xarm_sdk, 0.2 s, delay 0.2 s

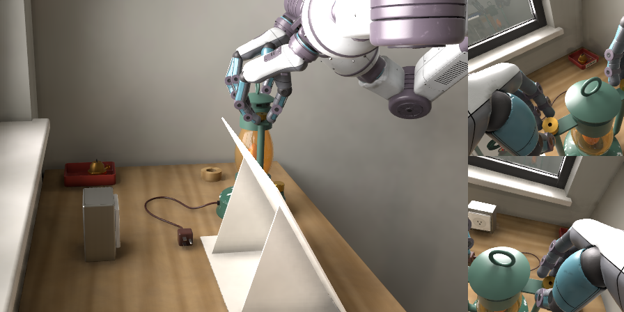R 604 -362 262, 5 26 -97, 98 -19 0, 20, tips 21 38 153, 33 74 153, 9 83 156. L 604 -203 261, -3 -28 -96, -99 10 1, 17, tips 18 -39 152, 34 -82 155, 8 -71 152. Base. Camera 823 1136 598, -11 -95 -30, -99 11 3
right.set_servo_cartesian([604.1, -362.3, 262.1, -179.9, -15.0, 79.1])
right.set_gripper_position(144)
right.move_thumb(21.1, 38.3, 152.6)
right.move_index(32.5, 74.3, 152.9)
right.move_middle(8.6, 83.2, 155.6)
left.set_servo_cartesian([603.7, -203.0, 260.5, 179.7, -16.4, -95.9])
left.set_gripper_position(120)
left.move_thumb(18.3, -39.4, 152.2)
left.move_index(34.1, -82.1, 154.9)
left.move_middle(8.3, -71.0, 152.2)
base.move(0.0, 0.0, 0.0)

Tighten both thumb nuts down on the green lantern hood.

right.set_servo_cartesian([602.2, -365.6, 262.7, -180.0, -15.8, 112.5])
right.set_gripper_position(239)
right.move_thumb(21.1, 31.4, 153.6)
right.move_index(33.5, 83.3, 153.9)
right.move_middle(8.7, 85.0, 154.8)
left.set_servo_cartesian([601.5, -208.2, 260.2, 180.1, -16.1, -55.4])
left.set_gripper_position(262)
left.move_thumb(22.4, -28.7, 153.4)
left.move_index(34.1, -86.1, 154.3)
left.move_middle(9.3, -85.3, 153.6)
base.move(0.2, 0.0, 0.0)
